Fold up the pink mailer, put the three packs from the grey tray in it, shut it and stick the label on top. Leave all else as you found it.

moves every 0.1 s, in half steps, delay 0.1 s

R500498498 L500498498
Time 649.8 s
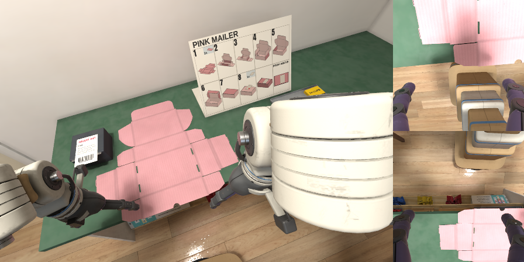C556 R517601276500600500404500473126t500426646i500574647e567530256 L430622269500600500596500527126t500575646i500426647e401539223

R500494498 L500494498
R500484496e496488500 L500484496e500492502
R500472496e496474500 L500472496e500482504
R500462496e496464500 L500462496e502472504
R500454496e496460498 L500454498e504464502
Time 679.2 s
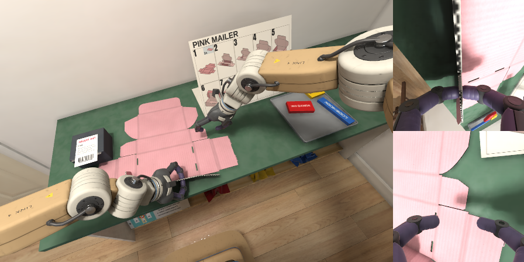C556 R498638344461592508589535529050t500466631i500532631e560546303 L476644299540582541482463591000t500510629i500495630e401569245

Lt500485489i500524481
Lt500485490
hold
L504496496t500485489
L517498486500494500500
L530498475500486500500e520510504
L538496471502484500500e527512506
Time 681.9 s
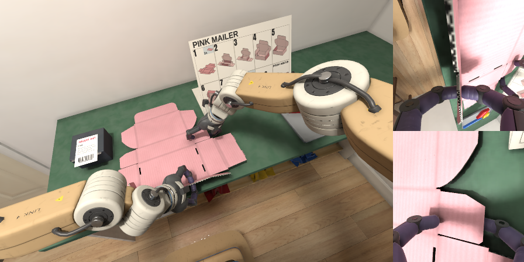C556 R488649342460591506588536531050t500466631i500533631e546556298 L485637293534582546471463588000t500510629i500495630e407569247

R493492493500500498500 L500532498
R500490496502500496500 L502518498
L500506498
R502494496502500498500
hold
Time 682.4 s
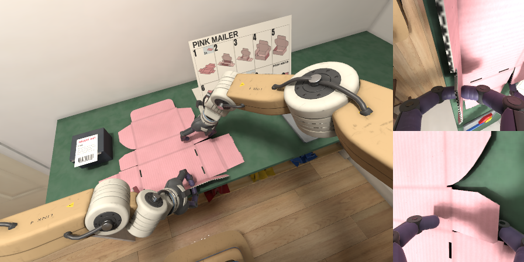C556 R484648341461592507588535531050t500466631i500533632e543555298 L485644293534582546471463588000t500510629i500495630e408572245

hold
Ri500499500
hold
hold
R501494494
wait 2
R502496496
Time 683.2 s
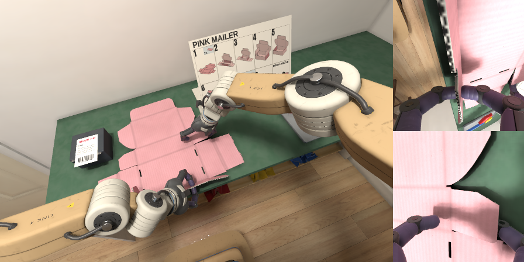C556 R485648341462592507589534531050t500466631i500533632e543555298 L485644293534582546471463588000t500510629i500495630e408572245

hold
Lt500492495i500514491
Lt500500499i500501500
Lt500502500i500498500
Lt500504500i500496500
Lt500510501i500487500
Lt500522501i500475499
Lt500522501i500480500
Lt500510501i500488500
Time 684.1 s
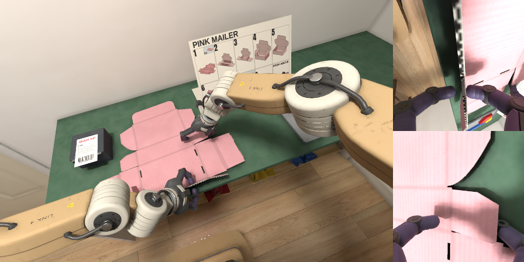C556 R485648341462592507589534531050t500466631i500533632e543555298 L485644293534582546471463588020t500521630i500484631e408572245

Lt500499500
hold
Lt500496499
hold
hold
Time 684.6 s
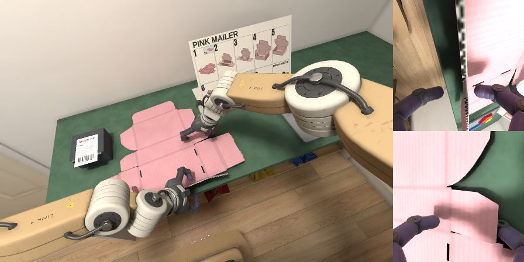C556 R485648341462592507589534531050t500466631i500533632e543555298 L485644293534582546471463588039t500528630i500472631e408572245

hold
L499480488502500502500
L493448470506500503500
L474438474505518512500
L444452501500546528500
L441472513496548528500
